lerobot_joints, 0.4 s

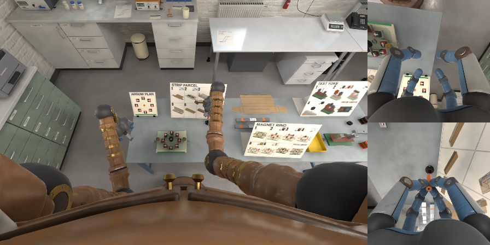R joints -42 19 50 83 -14 -96 37, 648 -191 165, 1 0 -100, 71 -71 0, 10, tips 0 -15 178, 16 0 178, 0 15 178, -14 0 179. L joints 5 -6 15 113 2 -107 -57, 465 382 208, 0 0 -100, -78 62 0, 60, tips 0 40 179, 40 0 179, 0 -40 179, -40 0 179. Torso joints 742. Base. Head 0 63. Camera 99 1 1106, 45 0 -89, 0 -100 0
{"right_j1.pos": -42.2, "right_j2.pos": 19.4, "right_j3.pos": 50.0, "right_j4.pos": 83.5, "right_j5.pos": -14.5, "right_j6.pos": -95.6, "right_j7.pos": 37.3, "right_grip.pos": 5, "right_thumb_x.pos": 0.0, "right_thumb_y.pos": -15.3, "right_thumb_z.pos": 178.0, "right_index_x.pos": 15.8, "right_index_y.pos": -0.3, "right_index_z.pos": 178.3, "right_middle_x.pos": 0.3, "right_middle_y.pos": 14.7, "right_middle_z.pos": 178.3, "right_ring_x.pos": -14.1, "right_ring_y.pos": 0.0, "right_ring_z.pos": 178.8, "left_j1.pos": 4.7, "left_j2.pos": -5.6, "left_j3.pos": 14.5, "left_j4.pos": 112.6, "left_j5.pos": 1.7, "left_j6.pos": -106.9, "left_j7.pos": -57.0, "left_grip.pos": 31, "left_thumb_x.pos": 0.0, "left_thumb_y.pos": 39.5, "left_thumb_z.pos": 178.9, "left_index_x.pos": 39.9, "left_index_y.pos": 0.0, "left_index_z.pos": 179.1, "left_middle_x.pos": -0.4, "left_middle_y.pos": -39.9, "left_middle_z.pos": 179.0, "left_ring_x.pos": -40.0, "left_ring_y.pos": -0.1, "left_ring_z.pos": 179.2, "t1.pos": 741.7, "forward.pos": 0.0, "left.pos": 0.0, "turn_left.pos": 0.0, "pan.pos": -0.1, "tilt.pos": 63.0}

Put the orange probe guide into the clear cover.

{"right_j1.pos": -48.6, "right_j2.pos": 16.6, "right_j3.pos": 49.0, "right_j4.pos": 89.4, "right_j5.pos": -12.4, "right_j6.pos": -100.1, "right_j7.pos": 43.6, "right_grip.pos": 0, "right_thumb_x.pos": 0.0, "right_thumb_y.pos": -4.3, "right_thumb_z.pos": 171.5, "right_index_x.pos": -2.1, "right_index_y.pos": -0.3, "right_index_z.pos": 168.1, "right_middle_x.pos": 0.2, "right_middle_y.pos": -2.2, "right_middle_z.pos": 168.2, "right_ring_x.pos": 3.8, "right_ring_y.pos": -0.1, "right_ring_z.pos": 168.7, "left_j1.pos": 4.7, "left_j2.pos": -5.6, "left_j3.pos": 14.5, "left_j4.pos": 112.6, "left_j5.pos": 1.7, "left_j6.pos": -106.8, "left_j7.pos": -57.0, "left_grip.pos": 30, "left_thumb_x.pos": 0.0, "left_thumb_y.pos": 39.5, "left_thumb_z.pos": 178.9, "left_index_x.pos": 40.0, "left_index_y.pos": 0.0, "left_index_z.pos": 179.0, "left_middle_x.pos": -0.4, "left_middle_y.pos": -40.0, "left_middle_z.pos": 178.9, "left_ring_x.pos": -40.1, "left_ring_y.pos": -0.1, "left_ring_z.pos": 179.2, "t1.pos": 741.7, "forward.pos": 0.0, "left.pos": -0.1, "turn_left.pos": 0.0, "pan.pos": -0.1, "tilt.pos": 63.0}
